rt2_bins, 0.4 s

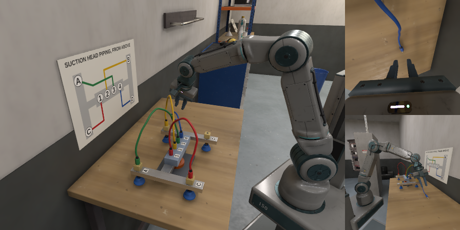R 202 -534 104, -12 -38 -92, 44 -85 29, 24. Base. Camera 776 163 525, -54 -71 -46, -80 60 0

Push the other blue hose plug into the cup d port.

0 133 111 95 151 181 174 199 128 128 128
